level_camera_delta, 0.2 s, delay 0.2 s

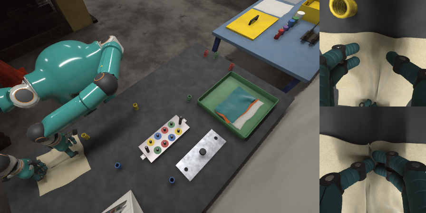R -625 762 97, -1 100 1, -61 -2 79, 0, tips 0 -5 142, 12 7 144, -12 8 145. L -478 725 203, -2 100 3, 56 4 -83, 39, tips 0 29 145, 12 -27 146, -12 -27 147. Base. Camera 777, -5 86 52, 100 5 0

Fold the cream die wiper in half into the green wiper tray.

R501502499500500500500t500520488i500483492m500482491 L499508498500502500505t500503500i500497500m500497500 B500500500
